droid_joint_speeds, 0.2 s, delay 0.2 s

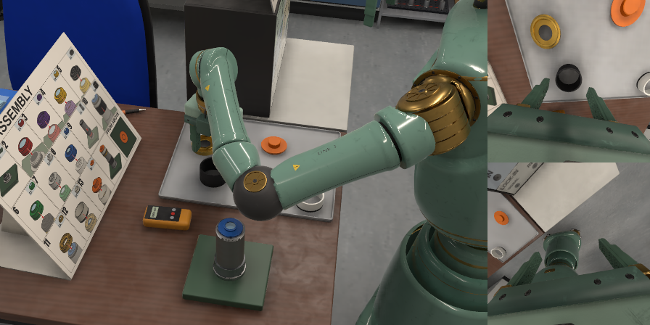R joints 125 44 -81 129 -106 122 -134, 381 -158 263, 0 0 -100, 0 -100 0, 110. L joints 73 50 -53 103 120 -132 9, 528 288 82, 0 0 -100, -99 -12 0, 72. Torso joints 195. Base. Camera -87 1172 1032, 39 -63 -67, -84 -54 3

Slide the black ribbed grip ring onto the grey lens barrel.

[0.00, 0.00, 0.00, 0.00, 0.00, 0.00, 0.00, 0.00, 0.00, 0.01, 0.00, 0.01, 0.00, 0.01, 0.00, 0.35, 0.000, 0.000, 0.000, 0.00]
